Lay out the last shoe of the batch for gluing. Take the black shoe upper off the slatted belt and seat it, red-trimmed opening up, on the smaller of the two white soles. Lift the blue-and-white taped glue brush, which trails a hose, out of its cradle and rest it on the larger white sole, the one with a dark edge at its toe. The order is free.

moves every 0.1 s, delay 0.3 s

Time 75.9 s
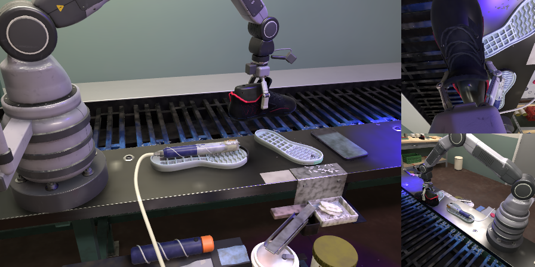C529 R536598465500600500530500405068

R509499488500525500500
R508499490500525499500
R507499490500526499500
R507499491501526500500
R506499493501525500500
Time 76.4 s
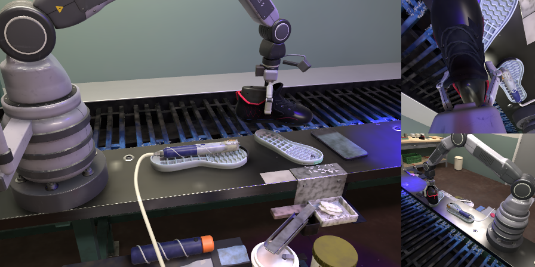C529 R541598458500600500482500402068

R505499493500525500500
R506500492500524500500
R510502487500519500500
R513504482500513500500
R512509484
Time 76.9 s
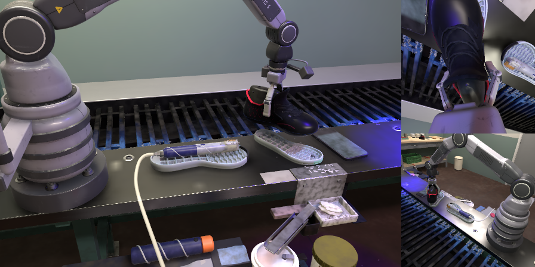C529 R545598453500600500438500422068

R508511489
R504508494
hold
hold
hold
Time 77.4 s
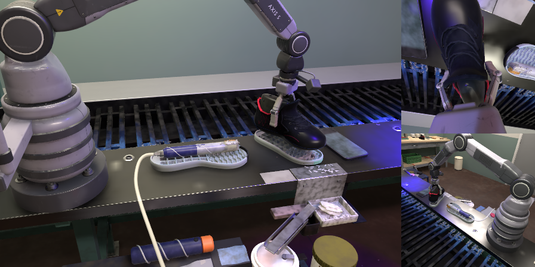C529 R550603446500600500429500429068

R500503500500501500500
R499508500
R499510500
R500508500
R500505500
R500504500500500500524
